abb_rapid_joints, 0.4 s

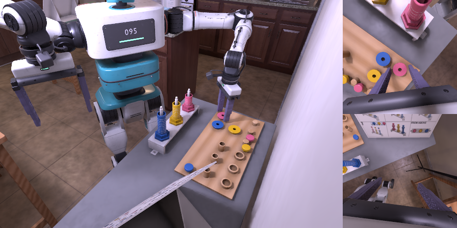R joints -27 127 40 111 -57 85 -140, 393 -299 247, 0 0 -100, 0 -100 0, 128. L joints 92 65 -104 115 86 -78 -56, 403 304 33, 0 0 -100, -97 26 0, 62. Torso joints 377. Base. Camera 960 -245 626, -69 36 -62, 46 89 0
T_ROB_R: MoveAbsJ [-27.0,127.2,40.1,110.6,-57.0,85.0,-139.6], vmax, fine, tool0;
T_ROB_R: g_MoveTo 128.0;
T_ROB_L: MoveAbsJ [92.2,65.4,-104.2,114.6,85.8,-78.4,-55.6], vmax, fine, tool0;
T_ROB_L: g_MoveTo 61.7;
Set_torso [377.1];
Set_base [0.0,0.0,0.0];

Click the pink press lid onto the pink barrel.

T_ROB_L: MoveAbsJ [91.4,65.3,-104.5,114.3,85.0,-77.6,-55.5], vmax, fine, tool0;
T_ROB_L: g_MoveTo 21.7;
Set_base [-0.1,0.0,0.0];
